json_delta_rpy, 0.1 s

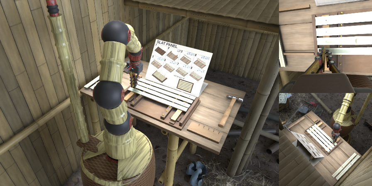R 458 201 874, 10 12 -99, 0 -99 -12, 2. Base. Camera -522 -485 1713, 66 44 -61, 54 -84 -2

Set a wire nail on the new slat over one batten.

{"arm": {"grip": 0.00}}
